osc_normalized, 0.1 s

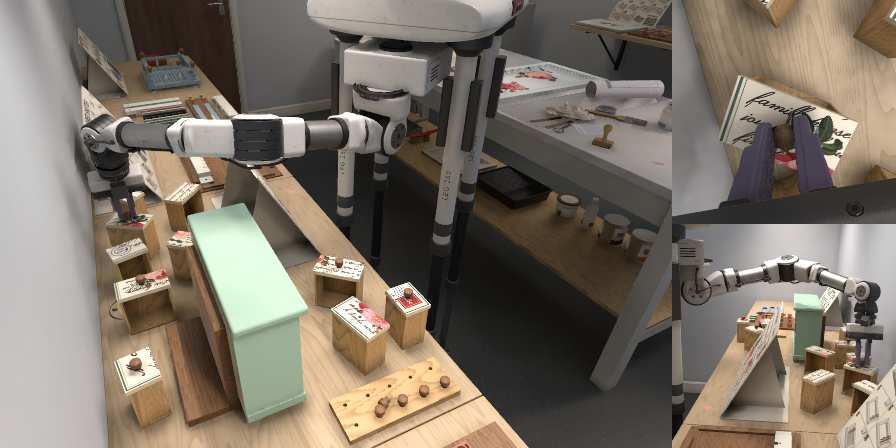R 616 -495 127, -11 -17 -98, -82 57 -1, 16. Base. Camera 1205 406 718, -73 -40 -55, -48 88 0

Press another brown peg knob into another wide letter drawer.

[0.000, 0.000, 0.000, 0.000, 0.000, 0.000, 0.99, 0.000, 0.000, 0.000]
